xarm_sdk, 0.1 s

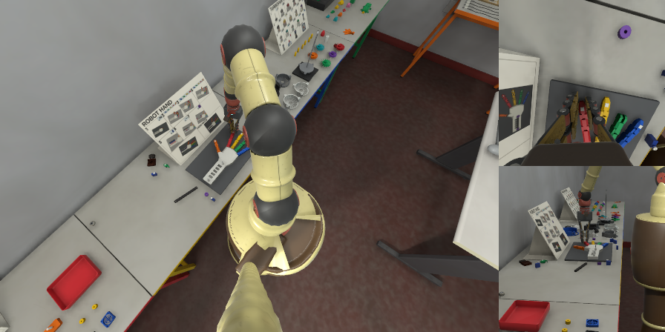R 501 -303 35, -2 10 -99, -95 -33 -1, 15. Camera 15 141 974, 26 -31 -91, -77 -64 0
arm.set_servo_cartesian([500.6, -303.2, 34.9, -179.4, 5.9, -70.9])
arm.set_gripper_position(95)

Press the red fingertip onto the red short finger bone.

arm.set_servo_cartesian([500.9, -303.3, 35.0, -179.4, 6.0, -70.9])
arm.set_gripper_position(3)
